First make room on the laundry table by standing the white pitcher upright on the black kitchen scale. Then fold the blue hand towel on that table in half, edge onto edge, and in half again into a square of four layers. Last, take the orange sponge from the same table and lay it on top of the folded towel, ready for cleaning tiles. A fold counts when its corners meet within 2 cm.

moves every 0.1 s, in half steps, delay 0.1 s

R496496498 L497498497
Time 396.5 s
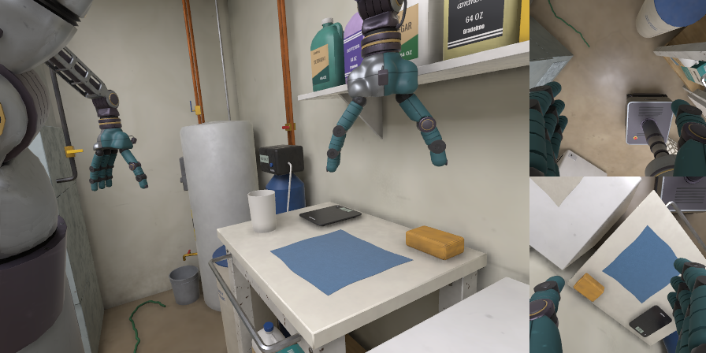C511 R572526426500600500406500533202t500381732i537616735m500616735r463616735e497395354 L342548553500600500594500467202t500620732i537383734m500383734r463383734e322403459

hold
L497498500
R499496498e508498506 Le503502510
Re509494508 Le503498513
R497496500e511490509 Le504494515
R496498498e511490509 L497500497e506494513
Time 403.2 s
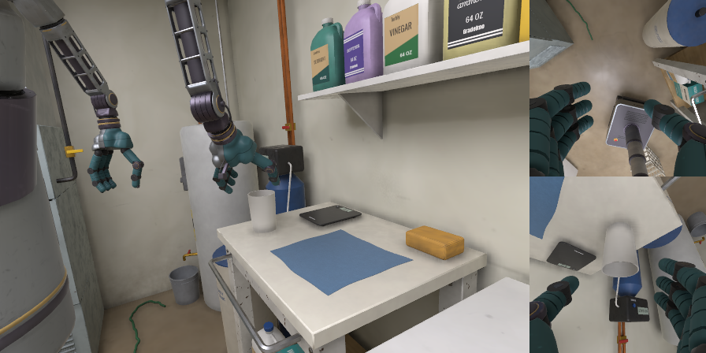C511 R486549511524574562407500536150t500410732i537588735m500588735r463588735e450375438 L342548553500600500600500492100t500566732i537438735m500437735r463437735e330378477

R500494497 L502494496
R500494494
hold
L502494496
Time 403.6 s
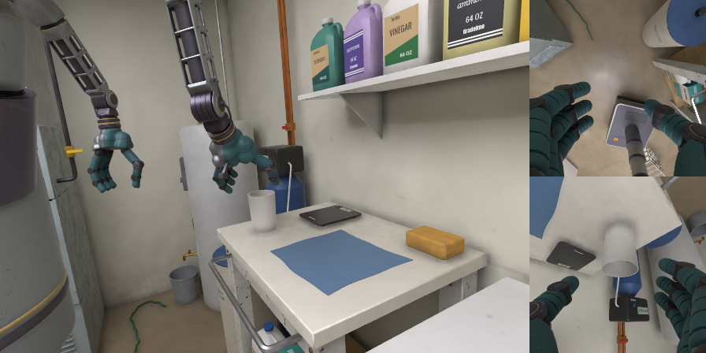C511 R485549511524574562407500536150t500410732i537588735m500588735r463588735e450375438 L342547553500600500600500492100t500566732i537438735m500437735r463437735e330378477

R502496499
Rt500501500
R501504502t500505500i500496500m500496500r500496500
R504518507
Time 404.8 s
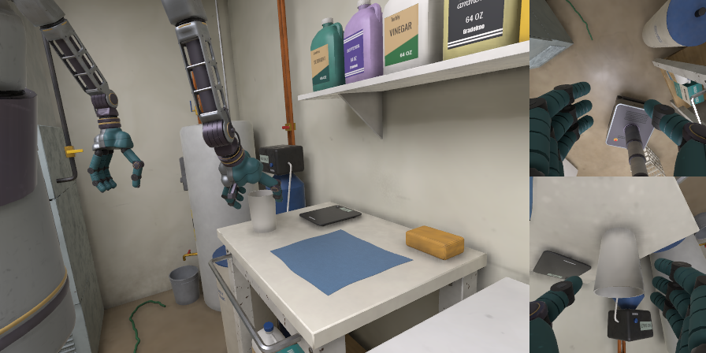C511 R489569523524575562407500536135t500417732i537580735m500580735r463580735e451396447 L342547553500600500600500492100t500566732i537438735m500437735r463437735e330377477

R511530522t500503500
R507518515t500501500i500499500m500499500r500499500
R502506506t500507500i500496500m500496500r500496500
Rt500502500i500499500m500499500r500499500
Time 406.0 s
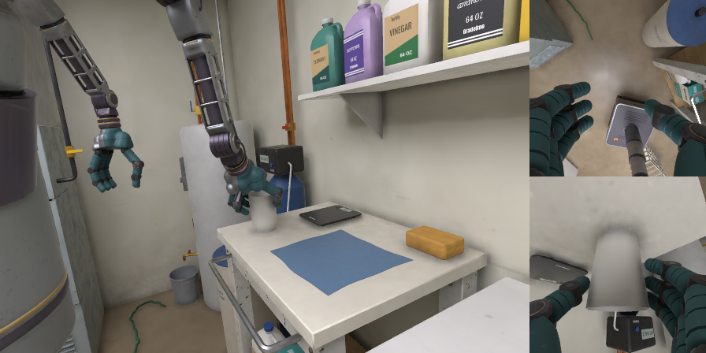C511 R491577529524574562407500536100t500433732i537559735m500561735r463559735e453404450 L342547553500600500600500492100t500566732i537438735m500437735r463437735e330378477

Rt500500499i500501500m500499500r500499500
Rt500506499i500499499m500494499r500496499
Rt500514499i500495499m500490499r500493499
Rt500518498i500492499m500490499r500491499
hold
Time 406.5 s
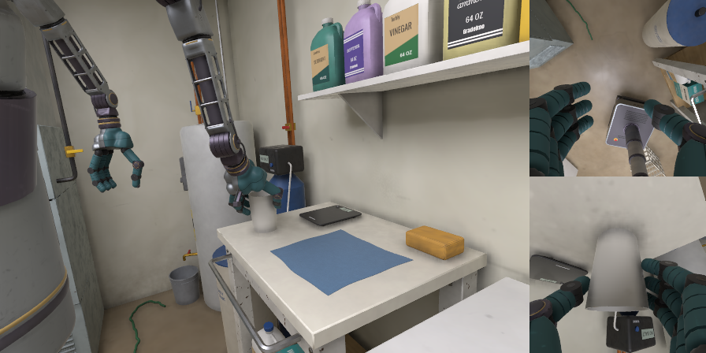C511 R491577529524574562407500536099t500435732i537554734m500562734r463557735e453404450 L342547553500600500600500492100t500566732i537438735m500437735r463437735e330378477

Rt500517498i500494500m500489499r500489499
hold
Ri500494499
R500494497t500517498
R500482497
R503466497
R508446501
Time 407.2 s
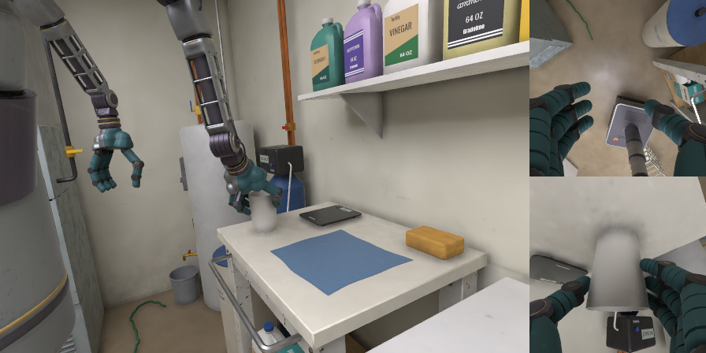C511 R491576529524575562407500536098t500436732i537552734m500561734r463557735e453403449 L342547553500600500600500492100t500566732i537438735m500437735r463437735e330378477

R520438502
R552448509500504500500
R581468516500510500500
R599486519501512502500
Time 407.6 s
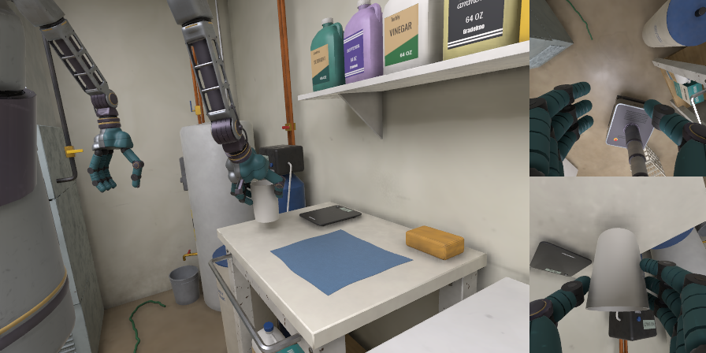C511 R496566530525574562407500537098t500436732i537553734m500561734r463557735e455394446 L342547552500600500600500492100t500566732i537438735m500437735r463437735e330378477

R602492519503510500500
R602492519502510499500
R599492519502510499500
R598492517502510499500
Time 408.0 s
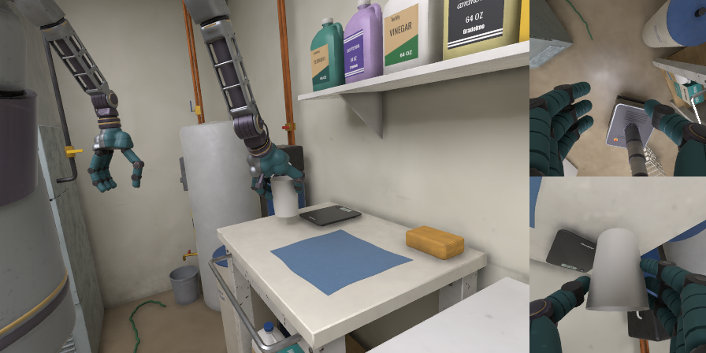C511 R517565534529575560410500544098t500436732i537552734m500561734r463557735e465397443 L342547553500600500600500492100t500566732i537438735m500437735r463437735e330378477

R599494516502510499500
R599492519503510500500
R598494520503512500500
R596496518502512499500
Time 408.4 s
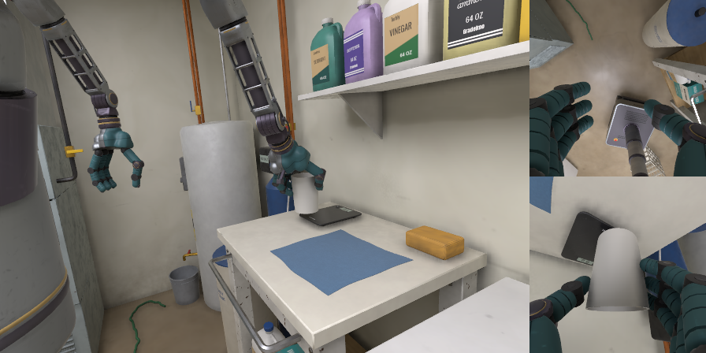C511 R538564539533575557414500551098t500436732i537552734m500561734r463557735e475403440 L342547553500600500600500492100t500566732i537438735m500437735r463437735e330377477

R588502518503510497500
R560516510503506497500
R528528502
R504524499
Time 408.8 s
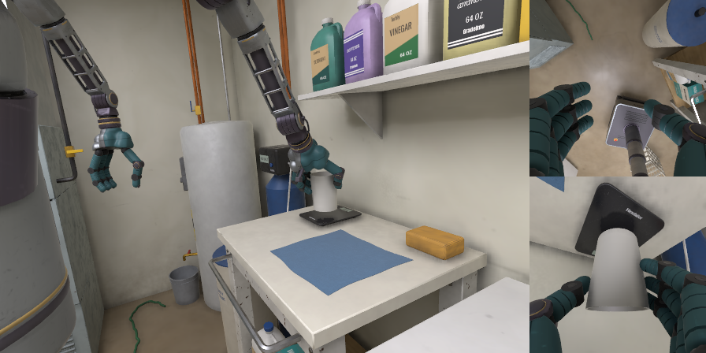C511 R557567543537575554417500556098t500436732i537552734m500561734r463557735e483415438 L342547553500600500600500492100t500566732i537438735m500437735r463437735e330377477

R497516497
hold
hold
hold
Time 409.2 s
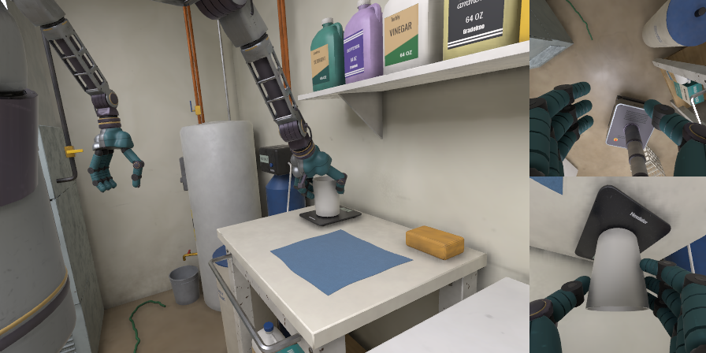C511 R558571543538574555418500557098t500436732i537552734m500561734r463557735e483417439 L342547553500600500600500492100t500566732i537438735m500437735r463437735e330377477

hold
hold
hold
R497494500
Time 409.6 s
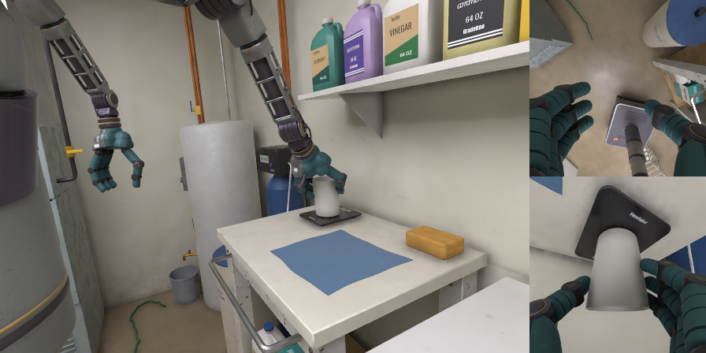C511 R558571543538574555418500557098t500436732i537552734m500561734r463557735e482417439 L342547553500600500600500492100t500566732i537438735m500437735r463437735e330377477

hold
R496494498
hold
hold
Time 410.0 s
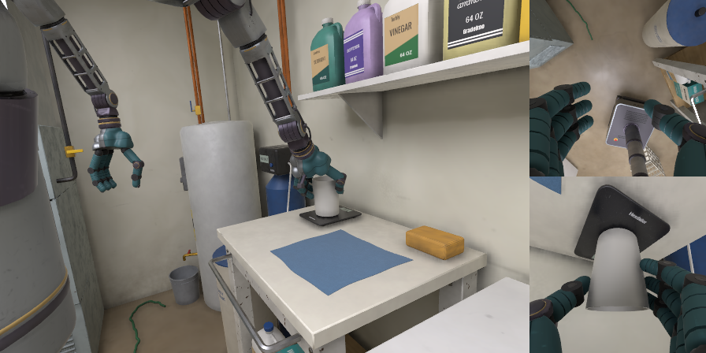C511 R557571543538574555418500557098t500436732i537552734m500561734r463557735e482417439 L342547553500600500600500492100t500566732i537438735m500437735r463437735e330377477

R499494498
R499496498
R499502498
R499506496
R499506496
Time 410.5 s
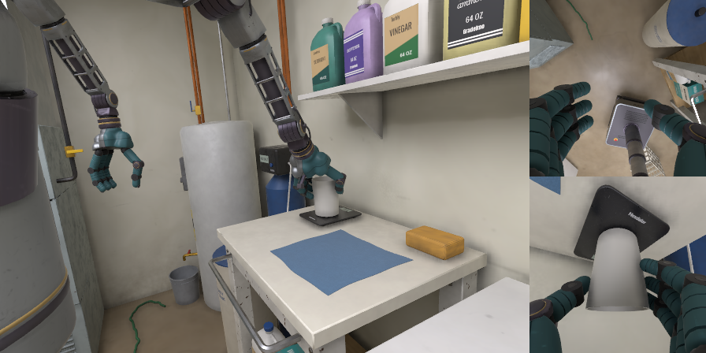C511 R557571543538574555418500557098t500436732i537552734m500561734r463557735e482418439 L342547553500600500600500492100t500566732i537438735m500437735r463437735e330377477

R500504497
R497506497
R499494496
hold
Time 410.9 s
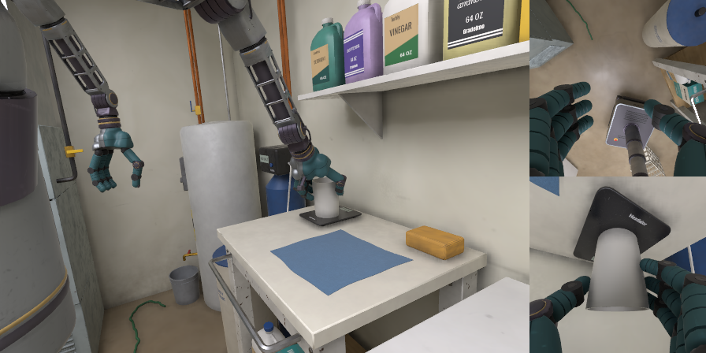C511 R557573543538574556418500557098t500436732i537552734m500561734r463557735e482419440 L342547552500600500600500492100t500566732i537438735m500437735r463437735e330377477

hold
R499496498
hold
hold
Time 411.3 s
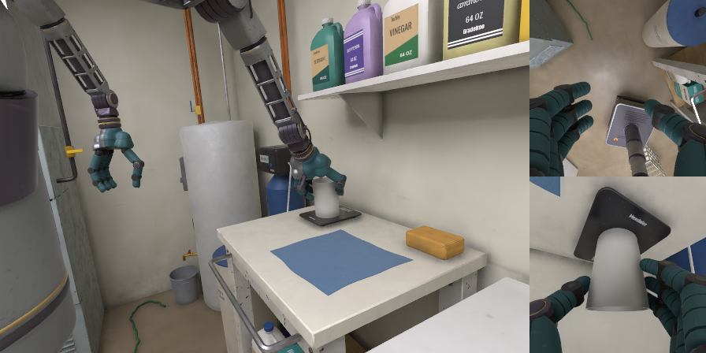C511 R557573543538574555418500557098t500436732i537552734m500561734r463557735e482419439 L342547553500600500600500492100t500566732i537438735m500437735r463437735e330377477

Rt500512499i500496500m500492500r500492499
Rt500503500i500499500m500498500r500498500
Rt500499500i500501500m500501500r500501500
Rt500499500i500501500m500501500r500501500
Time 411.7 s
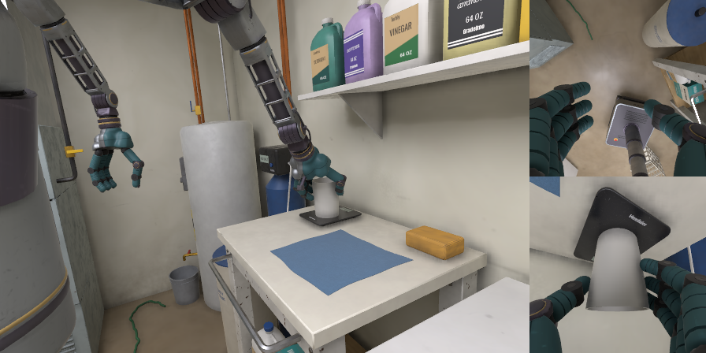C511 R557572543538574555418500557098t500435732i537553734m500562735r463557735e482419440 L342547553500600500600500492100t500566732i537438735m500437735r463437735e330377477

Rt500498500i500502500m500502500r500502500
Rt500498500i500503500m500503500r500502500
Rt500494500i500509500m500507500r500509500
Rt500489500i500518500m500511500r500514500
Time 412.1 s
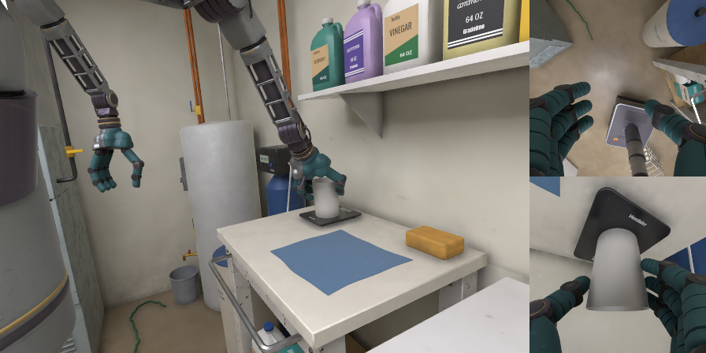C511 R557572543538574555418500557104t500433732i537555734m500564735r463560735e482419439 L342547553500600500600500492100t500566732i537438735m500437735r463437735e330377477

Rt500485500i500521500m500514500r500517500
Rt500490500m500509500
Rt500495500i500508500
hold
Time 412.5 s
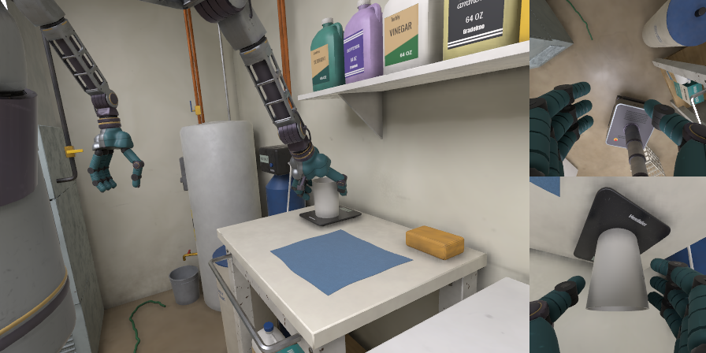C511 R557572543538574555418500557129t500420732i537575734m500577735r463576735e482419439 L342547553500600500600500492100t500566732i537438735m500437735r463437735e330377477

hold
hold
hold
hold
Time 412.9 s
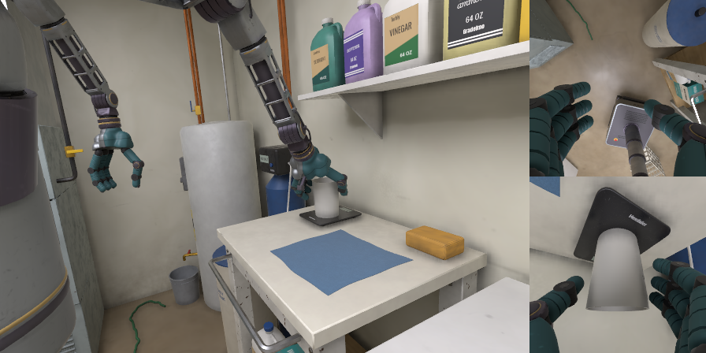C511 R557573543538574555418500557130t500420732i537577734m500578735r463578735e482419439 L342547553500600500600500492100t500566732i537438735m500437735r463437735e330377477

hold
R500496497
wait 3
R494484490 L514498486500498497500t500497500i500503500m500503500r500503500
R487470482 L532502473502496496500t500491500i500509500m500509500r500509500
R480448470 L558506454502494493500t500488500i500512500m500512500r500512500
R474436459 L578508440501492492500t500488500i500512500m500512500r500512500
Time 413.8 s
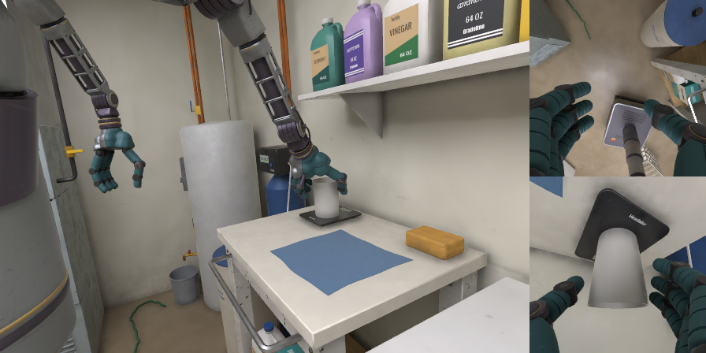C511 R556569541538574556417500556130t500420732i537577734m500578735r463578735e481412439 L347548549502600500600498494091t500561732i537442735m500442735r463442735e332375476

R471426456 L590508433502490490500t500489500i500510500m500510500r500510500
R471428453t500505500i500497500m500498500r500498500 L591510431502490490500t500493499i500503499m500503499r500503499
R472438445496498501500t500511500i500491500m500492500r500492500 L591510431501490489500t500499500i500502500m500502500r500502500
R475452432491492502500t500513500i500488500m500488500r500489500 L590510433501490489500t500498500i500501500m500501500r500501500
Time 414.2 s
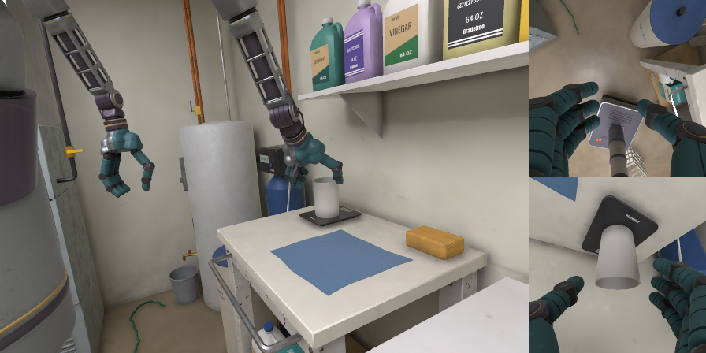C511 R550556533538573556417500556129t500420732i537577734m500578735r463578735e478398437 L363550538508600502600492500070t500550732i537453735m500452735r463452735e337372474

R483484418481478503500i500488500m500488500r500489500 L590510433501490489500t500489498i500506499m500506499r500506499
R493514407471464503500i500495500m500495500r500495500 L591510431501490489500t500498500i500502500m500502500r500502500
R503536404467458504500t500503500i500496500m500495500r500495500 L590510433501492489500t500494499i500503500m500503500r500503500
R505542410468458506500t500501500m500499500r500499500 L588510434501492489500t500504501i500499501m500499501r500499501
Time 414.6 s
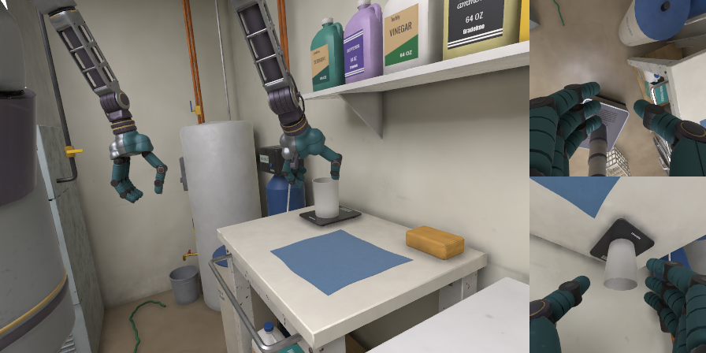C511 R546553514528582550409507540105t500432732i537565734m500566735r463566735e490386422 L385554522516599505598483509061t500545731i537456734m500455734r463455734e346370470

R505544412470460504500t500501500m500498500r500499500 L585510437501492489500t500503501
R502542412471460506500t500503500m500499500r500499500 L584510435500490487500
R501542411471460506500t500501500e607558397 L584510435500490487500
R505542410471460506500t500504500i500498500m500498500r500498500 L585510434500490487500
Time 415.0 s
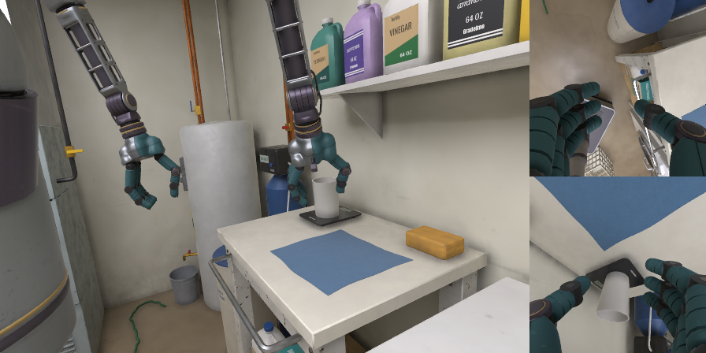C511 R546563498516591538402511514103t500433732i537563734m500564735r463565735e506390408 L402556511522597507596477514064t500547732i537455735m500455735r463455735e352370469

R498546410471460506500t500501500i500499500m500499500 L587510432503490487500
R502548409473460505500i500500501 L588510434503490487500
R500548409470460504500t500499500i500501500 L588510434503492487500
R499550409470462504500 L587512432500492487500e541530505
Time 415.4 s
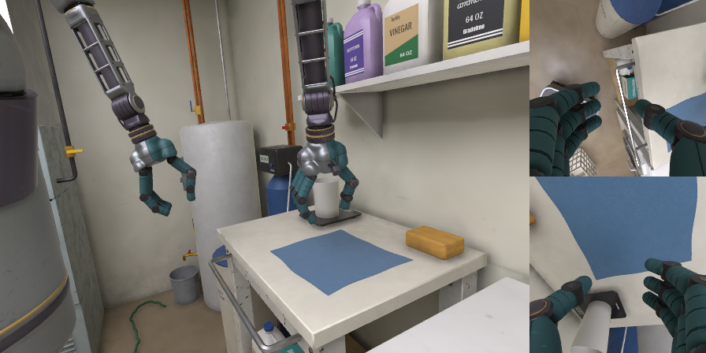C511 R547573479505598521402509482100t500435732i537562735m500563735r463564735e519400394 L421559497528595511593470522065t500548732i537455735m500455735r463455735e359373469

R498552423474466503500 L588512434500490487500
R497556437478474502500 L587512432500490487500
R496556461487484500500 L587510432503492487500
R499554483 L588510434503492487500
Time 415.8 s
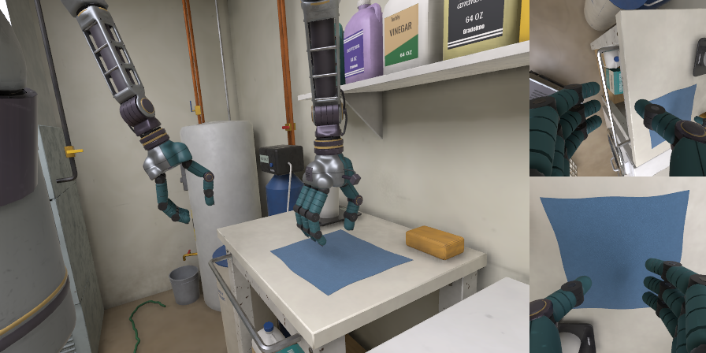C511 R547585462499600503410501457100t500435732i537563735m500563735r463564735e523411392 L440563484535593514588463528065t500548732i537455735m500455735r463455735e370378468

R498540494499500498500 L590510433503490487500
R496526498 L587512432501490486500e558546491
R497508500 L582518429501490486500e553558498
R496500498 L573530428503490485500e545578510
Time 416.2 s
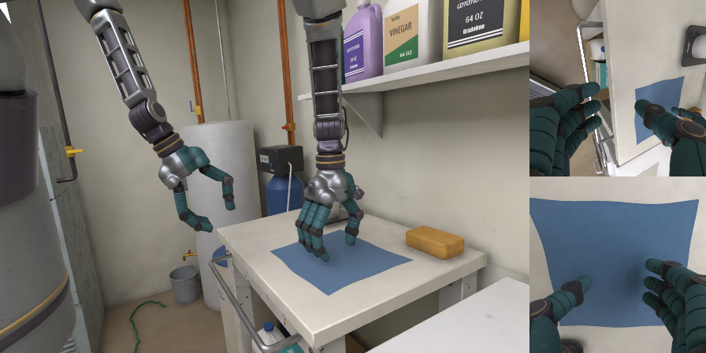C511 R547595460499600500411499455100t500435732i537563735m500563735r463563735e524419395 L462566468541589519582454534065t500548732i537455735m500455735r463455735e385388465

L541550434508494478500e518616537
L505570441511498473500e487656563
L484564453508502472500e469650563
R496494501 L484542472505502478500e471612543
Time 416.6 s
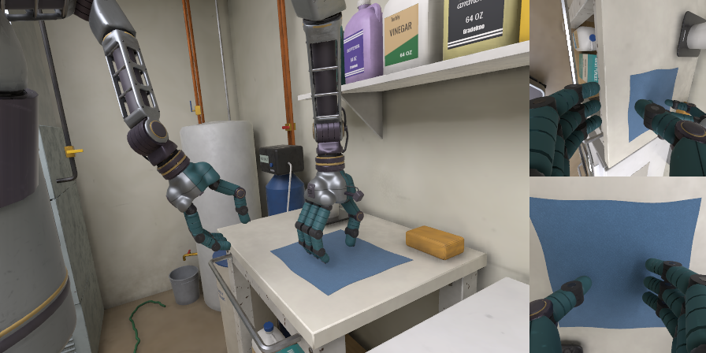C511 R547595460500600500411500455100t500435732i537563735m500563735r463563735e523419395 L470576457550583526575444535065t500548732i537455735m500455735r463455735e389405469

L487522485503502487500e477566525
R499496498
hold
hold
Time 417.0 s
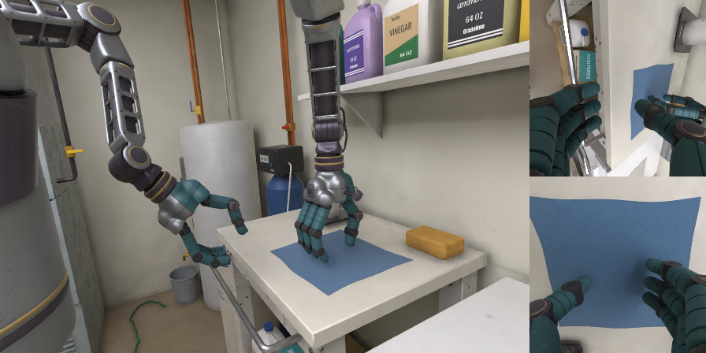C511 R547595460500600500411500455100t500435732i537563735m500563735r463563735e524419395 L468583453558577528569436533065t500548732i537455735m500455735r463455735e385420475

L497498500
hold
L496498501
R494496500 L493498501
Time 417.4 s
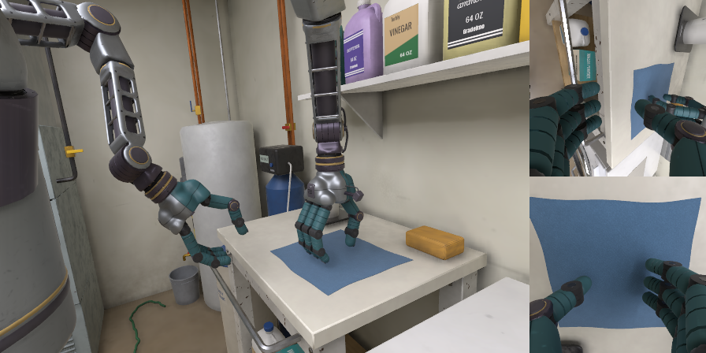C511 R547595460500600500411500455100t500435732i537563735m500563735r463563735e524419395 L468583453558577527569436533065t500548732i537455735m500455735r463455735e385420475

hold
hold
L497496500
hold
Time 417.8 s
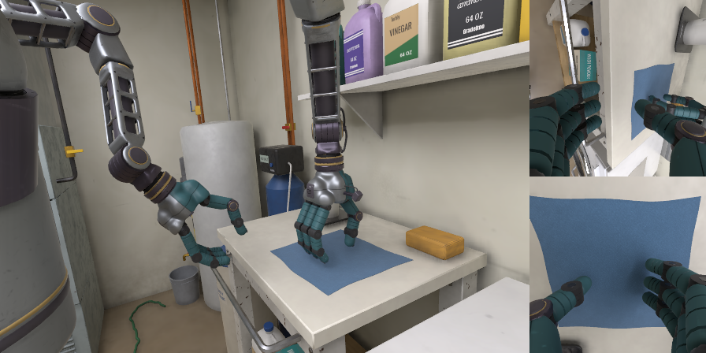C511 R547595460500600500411500455100t500435732i537563735m500563735r463563735e523419395 L468583453558577527569436533065t500548732i537455735m500455735r463455735e384421476

hold
R497498500
R497502500
R499506498
R499506498
R499506498
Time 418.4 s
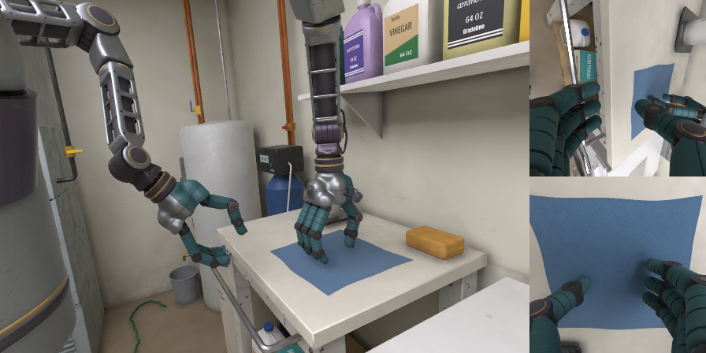C511 R547597461500600500411500455100t500435732i537563735m500563735r463563735e524421396 L468583453558577527570436533065t500548732i537455735m500455735r463455735e384420476

R496504498
R496506498
R496506498
R488508495
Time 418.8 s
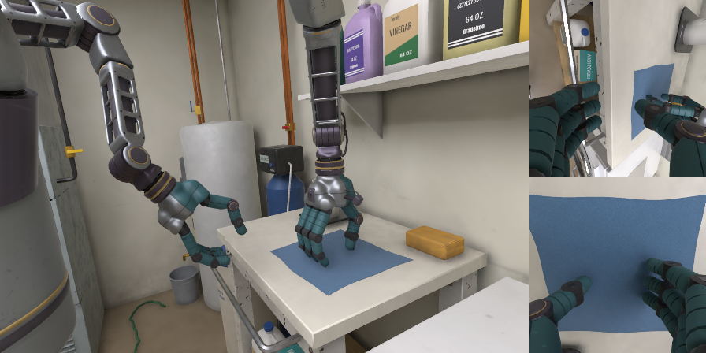C511 R547598461500600500411500455100t500435732i537563735m500563735r463564735e523422396 L468583453558577527570436533065t500548732i537455735m500455735r463455735e384420476

R479508491
R465506483500502500500
R451506476t500501500r500501500
R443506472499502498500m500502500
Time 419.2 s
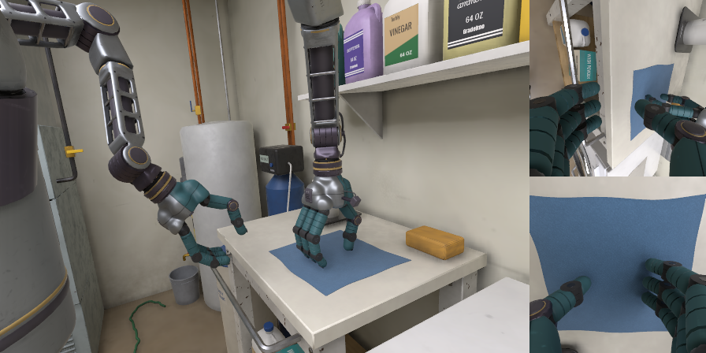C511 R544598459500600501411500455099t500433732i537563734m500561734r463562735e523420396 L468583453558577527570436533065t500548732i537455735m500455735r463455735e384420476

R443506472t500502500m500503500
R444506474m500504501r500502500
R446506472500502500500r500503500
R443504472t500502500m500504501
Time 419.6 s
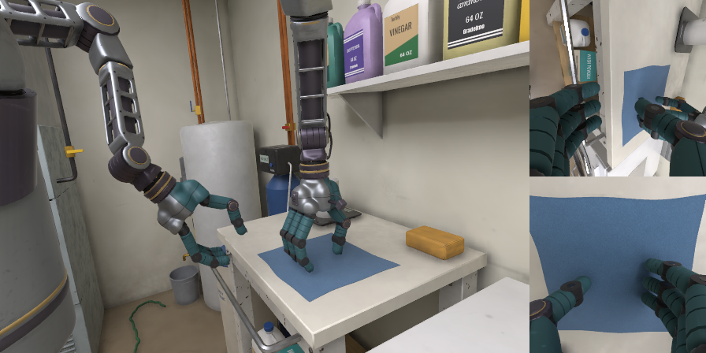C511 R533598454500600501410500456099t500434732i537562734m500561734r463561734e520412400 L468583453558577527569436533065t500548732i537455735m500455735r463455735e384421476

R443506472499502498500r500503500
R444506474i500501501m500505501r500501500
R448504476497502500500
R459504479i500502501r500500501
